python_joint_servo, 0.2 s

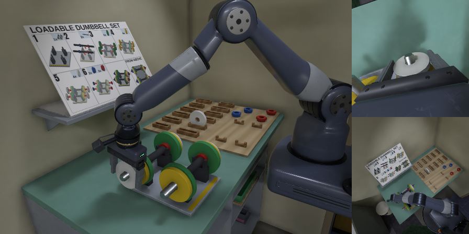R joints -41 59 64 -8 50 -43, 512 366 83, 17 1 -98, 98 -1 17, 89. Torso joints 550. Base. Camera 28 791 517, 53 -76 -37, -83 -56 -3
arm.servo_j([-0.723, 1.023, 1.121, -0.144, 0.874, -0.755])
arm.gripper.move(0.089)
torso.move(0.550)
base.move(0.000, 0.000, 0.000)

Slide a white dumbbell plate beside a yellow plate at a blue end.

arm.servo_j([-0.716, 1.012, 1.138, -0.145, 0.869, -0.760])
arm.gripper.move(0.079)
